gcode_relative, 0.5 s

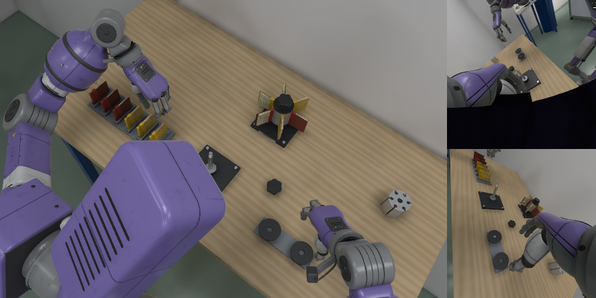R 442 -234 1012, 1 1 -100, 71 71 1, 73, tips 15 3 125, 24 91 126, 6 91 125, -10 40 66. L 471 253 1019, 0 0 -100, -1 100 0, 22, tips 15 -28 124, 24 -66 125, 6 -65 125, -10 -40 66. Base. Camera 115 -203 1852, 39 26 -88, 60 -80 3

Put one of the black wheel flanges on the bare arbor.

T1 G91 G1 X-3.5 Y-3.3 Z-43.3 A0.0 B0.0 C0.0 S73.7
T2 G91 G1 X-2.3 Y0.1 Z-36.6 A0.0 B0.0 C0.0 S21.6
M100 (base) 0.3 -0.1 0.0
